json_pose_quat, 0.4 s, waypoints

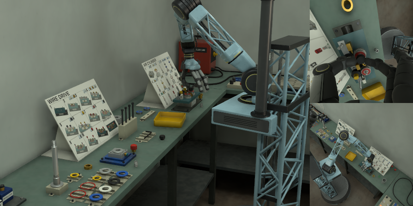R 562 -236 108, -11 1 -99, -99 13 11, 20, tips 0 -25 159, 30 95 176, 0 19 161, -30 96 176. Base. Camera -812 2098 809, 55 -78 -28, -82 -57 -1
{"arm": {"position": [0.562, -0.236, 0.108], "rotation": [0.038, 0.658, -0.751, -0.042], "gripper": 0.020, "thumb": [0.000, -0.025, 0.159], "index": [0.030, 0.095, 0.176], "middle": [0.000, 0.019, 0.161], "ring": [-0.030, 0.096, 0.176]}, "base": [0.000, 0.000, 0.000]}

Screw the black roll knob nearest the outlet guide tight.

{"arm": {"position": [0.562, -0.236, 0.113], "rotation": [0.039, 0.885, -0.463, -0.019], "gripper": 0.032, "thumb": [0.000, -0.031, 0.158], "index": [0.030, 0.110, 0.168], "middle": [0.000, 0.026, 0.160], "ring": [-0.030, 0.112, 0.167]}}
